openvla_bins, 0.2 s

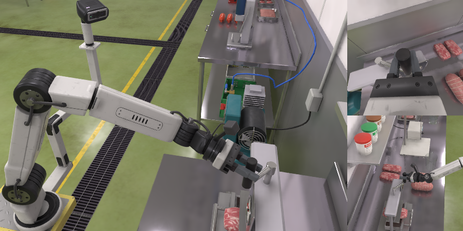R 190 131 655, 86 47 -20, -46 53 -71, 22. Camera 1772, 0 -80 -60

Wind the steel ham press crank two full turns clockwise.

120 120 138 128 128 128 2
